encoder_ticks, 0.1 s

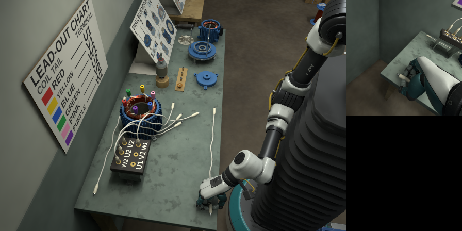R joints -11 7 91 -28 -51 83, 394 -338 -3, 29 12 -95, 47 -88 3, 3, tips 18 33 107, 19 57 109, 6 44 74, -9 40 66, -21 39 60. Torso joints 458. Base. Camera 752 -300 911, -58 -28 -77, -44 90 0
1924,2125,3082,1730,1470,2998,3,18,33,107,19,57,109,6,44,74,-9,40,66,-21,39,60,458,0,0,2048

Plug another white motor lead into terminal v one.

1924,2124,3078,1728,1472,2999,0,18,36,105,19,53,107,6,44,71,-9,40,63,-21,39,57,458,0,0,2048
